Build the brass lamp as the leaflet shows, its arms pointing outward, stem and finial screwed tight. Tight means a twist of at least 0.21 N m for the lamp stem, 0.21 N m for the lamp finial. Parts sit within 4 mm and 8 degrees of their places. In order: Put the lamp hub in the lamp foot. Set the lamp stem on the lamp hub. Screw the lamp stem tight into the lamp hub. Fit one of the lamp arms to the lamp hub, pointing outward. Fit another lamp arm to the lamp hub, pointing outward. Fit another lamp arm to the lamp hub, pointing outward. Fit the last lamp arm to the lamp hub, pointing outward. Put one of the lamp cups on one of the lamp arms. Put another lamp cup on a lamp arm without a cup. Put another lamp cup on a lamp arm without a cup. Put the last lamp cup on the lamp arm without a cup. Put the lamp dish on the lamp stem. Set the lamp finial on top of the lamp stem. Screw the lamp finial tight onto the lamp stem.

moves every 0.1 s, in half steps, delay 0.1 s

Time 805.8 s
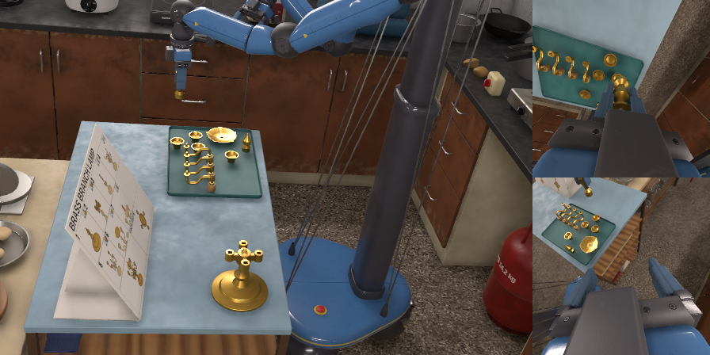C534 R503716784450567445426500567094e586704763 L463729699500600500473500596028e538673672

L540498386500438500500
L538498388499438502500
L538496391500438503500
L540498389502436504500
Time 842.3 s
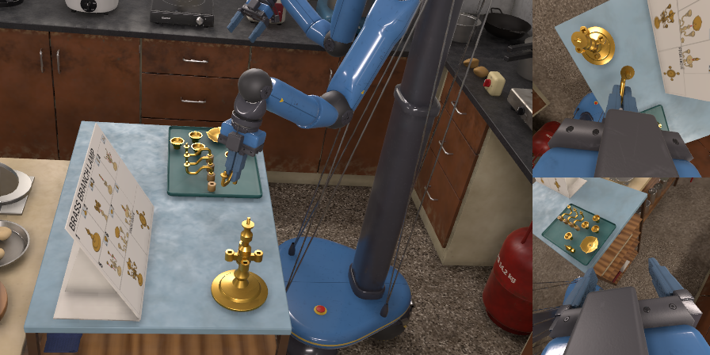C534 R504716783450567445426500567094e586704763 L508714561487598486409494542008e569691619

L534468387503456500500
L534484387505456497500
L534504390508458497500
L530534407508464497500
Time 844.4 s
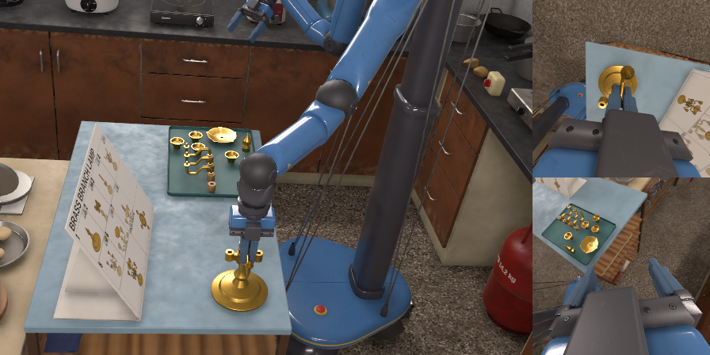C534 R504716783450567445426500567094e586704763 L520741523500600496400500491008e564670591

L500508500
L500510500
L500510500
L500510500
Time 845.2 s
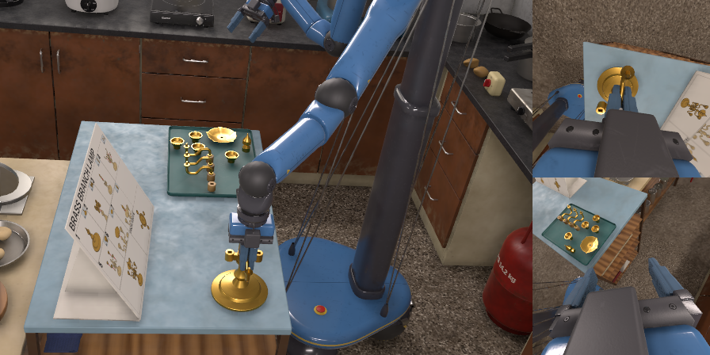C534 R504716783450567445426500567094e586704763 L520746523500600496400500491008e563669590

L500510500
hold
L500506500500500500522
hold
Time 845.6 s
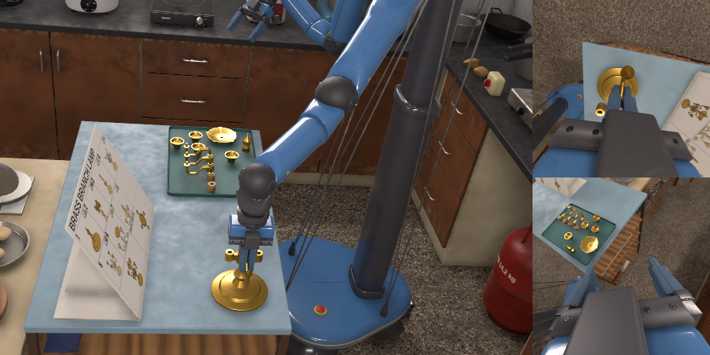C534 R504716784450567445426500567094e586704763 L520747523500600496400500491008e563667589

hold
hold
hold
hold
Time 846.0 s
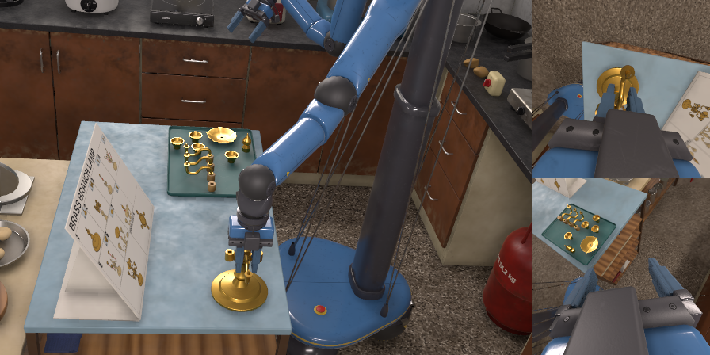C534 R504716783450567445426500567094e586704763 L520748523500600496400500491030e563668589

hold
hold
hold
L500470500
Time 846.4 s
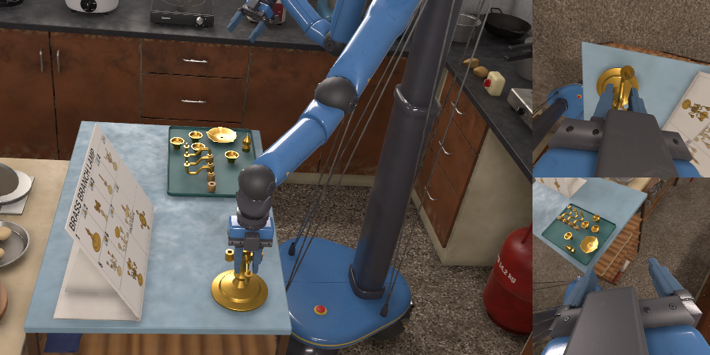C534 R504716783450567445426500567094e586704763 L520748523500600496400500491030e563668589

L499438502
L498410506497502500500
L497394516497506500500
L490400539499514502500
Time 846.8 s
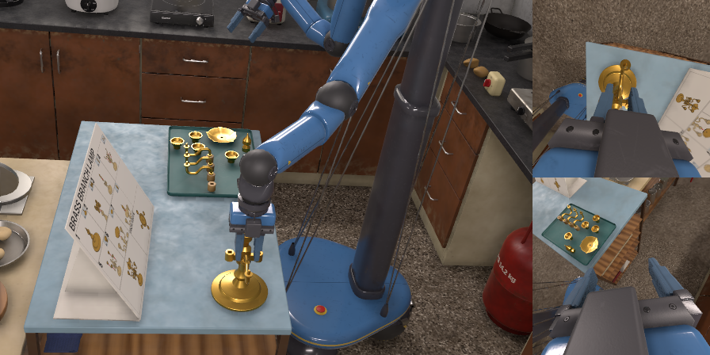C534 R504716783450567445426500567094e586704763 L519736523500600495400500492030e564672592

L482418567499522502500
L474450591497532500500
L470480606496538502500
L468502615499540502500
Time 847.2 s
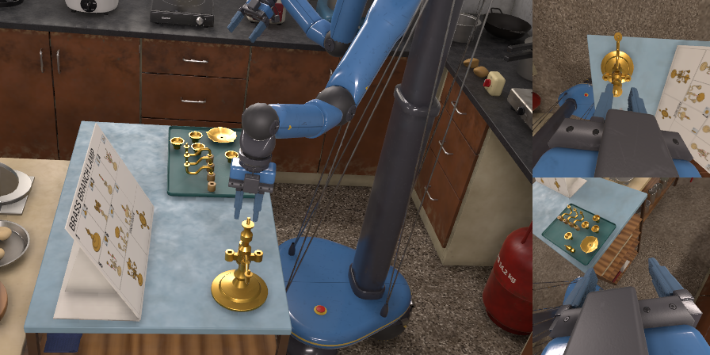C534 R504716783450567445426500567094e586704763 L516718536497600492400498508030e565680601

L469516616499540502500
L469524616499540502500
L470528614500540500500
L470530614501538498500
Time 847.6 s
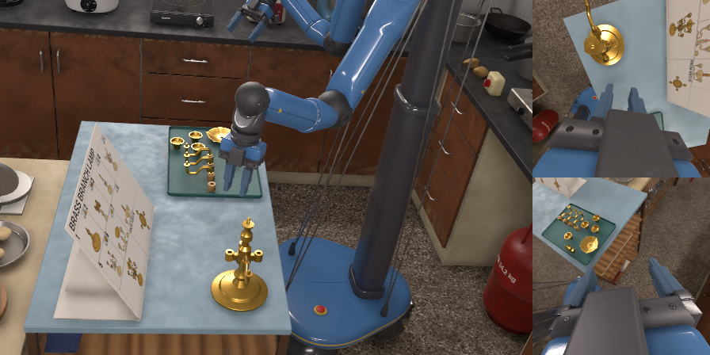C534 R504716783450567445426500567094e586704763 L509720561493599491407497537030e568690617

L470532614503538497500
L470532614504540495500
L470530611504540495500
L472530613504538495500
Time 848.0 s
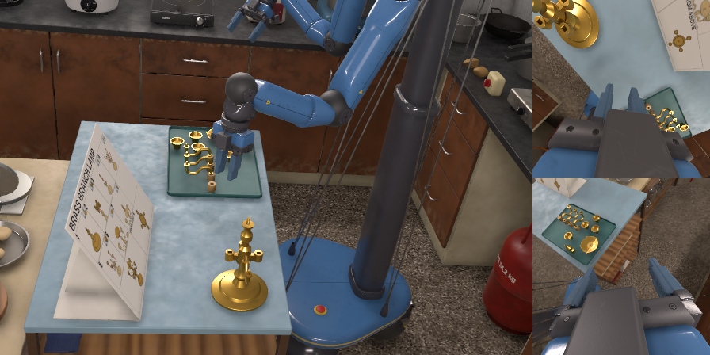C534 R504716783450567445426500567094e586704763 L502727586493600494423498563030e570696629

L472528613502538494500
L472530613501540496500
L472530610503538497500
L473530611504538495500
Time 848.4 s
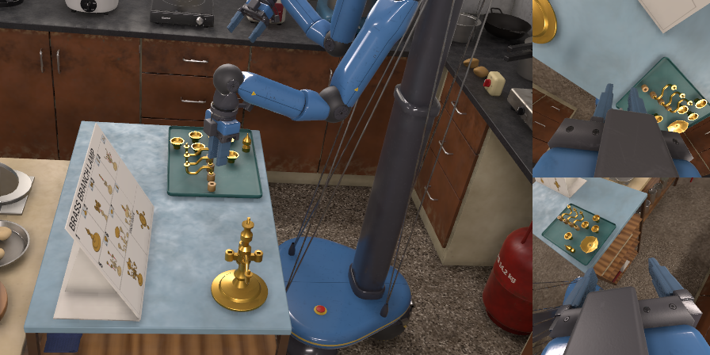C534 R504716783450567445426500567094e586704763 L496734611496600497445500583030e571697638

L473530611504538495500
L473538608503538497500
L474550601501536498500
L478566584501528498500
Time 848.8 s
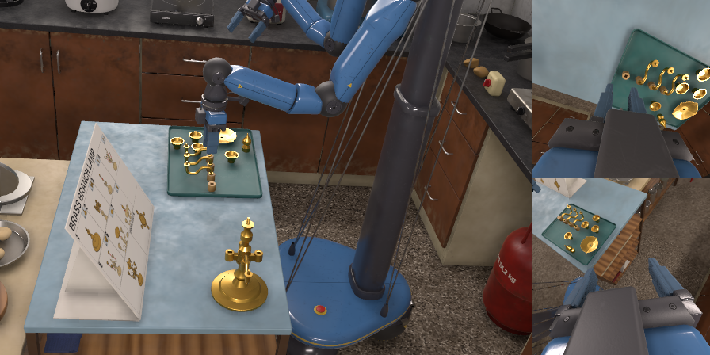C534 R504716783450567445426500567094e586704763 L490741636499600499471500596030e569697645

L483576562501522498500
L490568536501514498500
L497554513
L499530502
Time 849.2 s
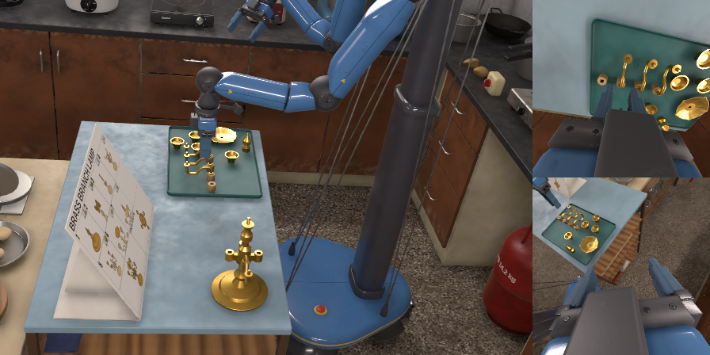C534 R504716783450567445426500567094e586704763 L486757650501600499489501599030e566696650

hold
hold
hold
L498516499
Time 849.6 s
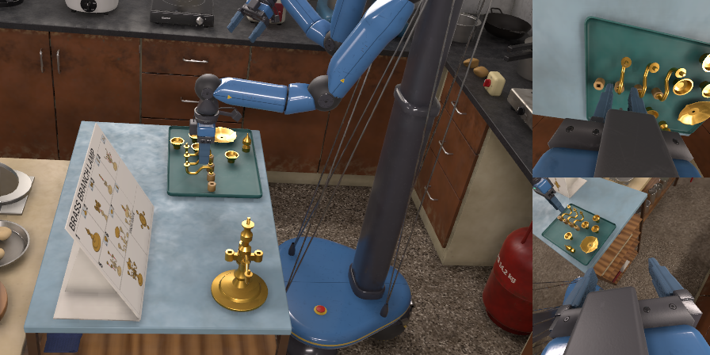C534 R504716783450567445426500567094e586704763 L486760651501600500489500599030e565696650

L498532499
L498538499500500503500
L498536499500500503492
L500534500
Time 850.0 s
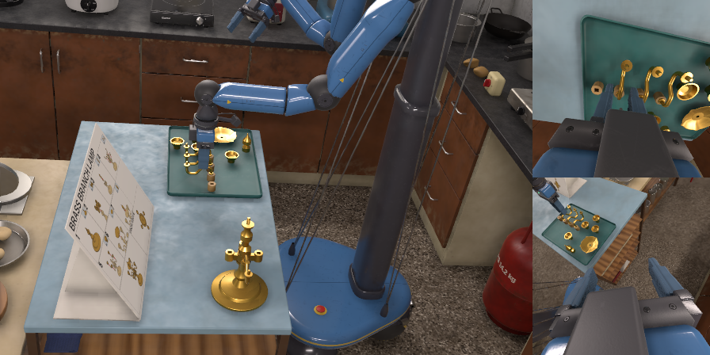C534 R504716783450567445426500567094e586704763 L486766651500600500489500599030e565696650

L500528500
L502516501
hold
L500500500500500500492
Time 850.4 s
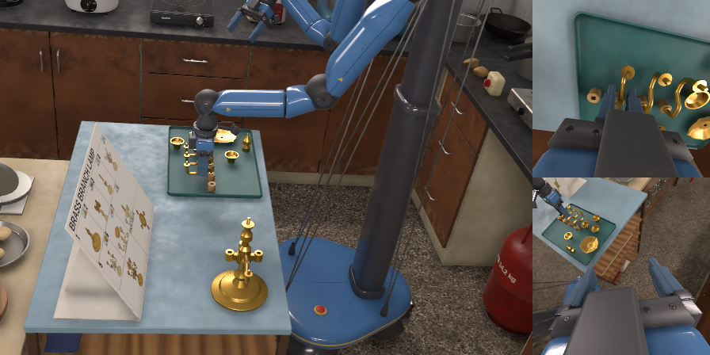C534 R504716783450567445426500567094e586704763 L486772651500600500489500599022e564695650

hold
L501500498500500500494
hold
L500500500500500500497
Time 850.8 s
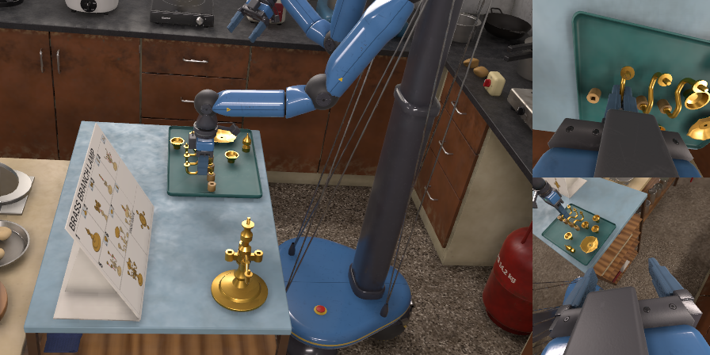C534 R504716783450567445426500567094e586704763 L486772651500600500489500599008e564695650

hold
L500498500500500500497
hold
hold
L500474500
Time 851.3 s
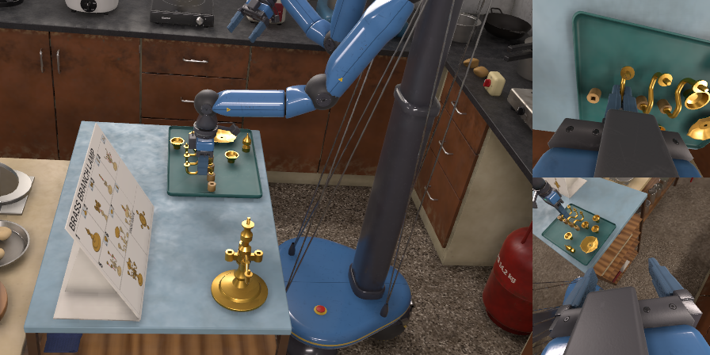C534 R504716783450567445426500567094e586704763 L486772651500600500489500599008e564695650

L503450497500498500500
L510444479500484500500
L518450457500468500500
L530458431500444500500
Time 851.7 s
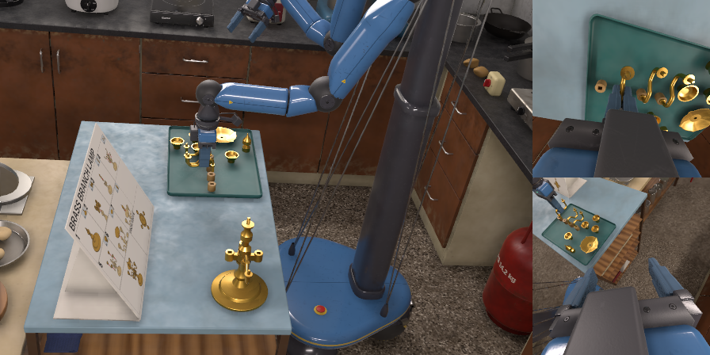C534 R504716783450567445426500567094e586704763 L487762647499600500480500598008e566696649

L541468406500424500500
L545474396499418502500
L544474393499416502500
L544474393498414499500
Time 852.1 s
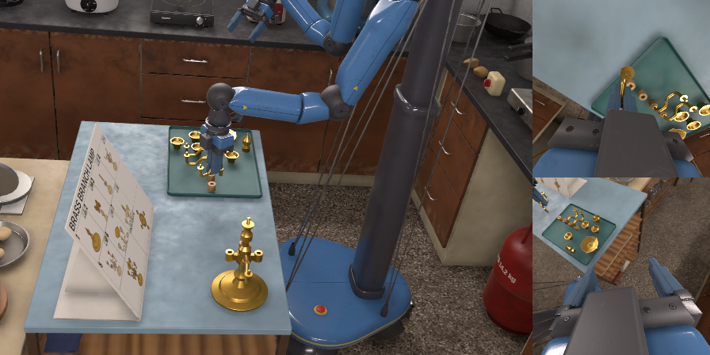C534 R504716783450567445426500567094e586704763 L496755627499600499431500572008e574699644

L546476394498416499500
L546476394497416500500
L544474393497414500500
L544474393498414499500
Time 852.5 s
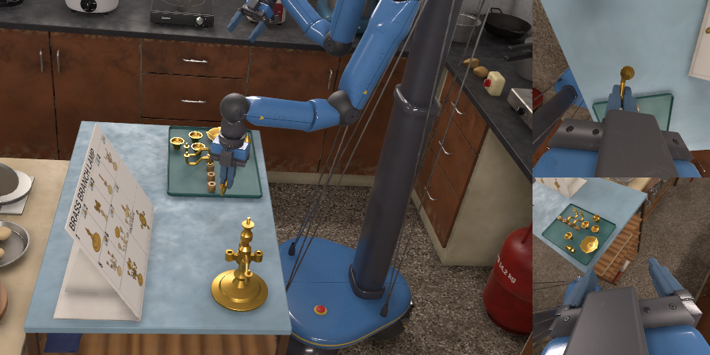C534 R504716783450567445426500567094e586704763 L506750604499600498401500515008e578700639

L544474393498416499500
L547474393498416499500
L546474394498416499500
L546474394498416499500
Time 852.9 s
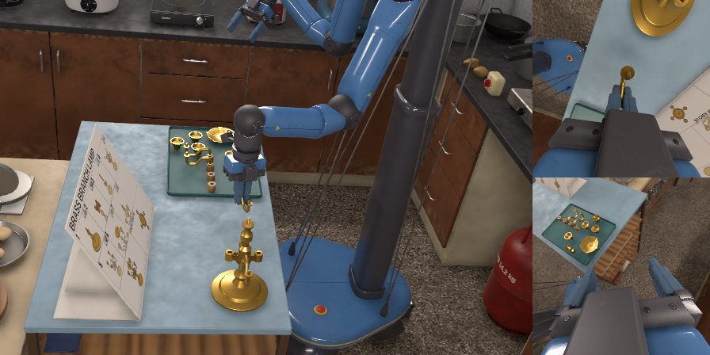C534 R504716783450567445426500567094e586704763 L516744580501600498413500452008e578698631

L544474393498416499500
L545474396498416499500
L546474397497416497500
L544480403497420497500
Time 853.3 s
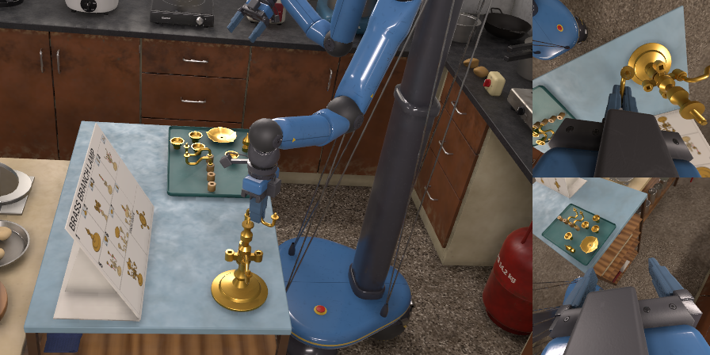C534 R504716783450567445426500567094e586704763 L526739557503600499460501408008e576694619

L539488412498428499500
L526504438500450500500
L514516465500472500500
L506514487498488499500
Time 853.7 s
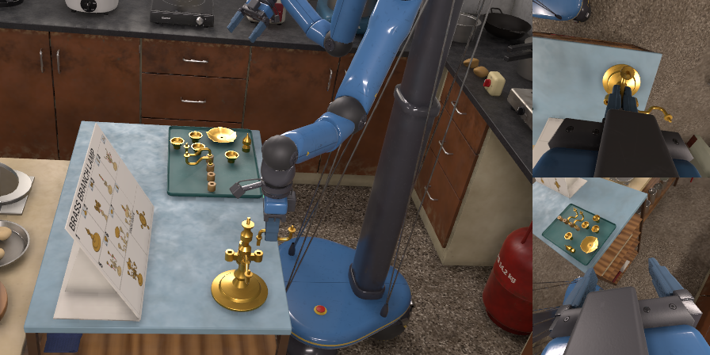C534 R504716783450567445426500567094e586704763 L533738540504600501505501400008e575688606

L500504497
hold
hold
hold
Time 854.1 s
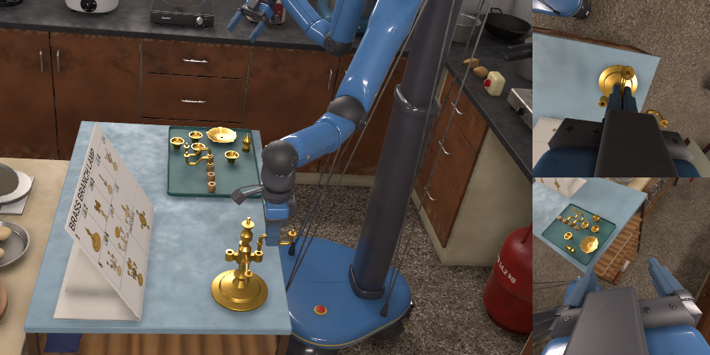C534 R504716783450567445426500567094e586704763 L533740539505600501508500400008e574687605

L502504501
L502508501499500502500
L500510500
L500508500
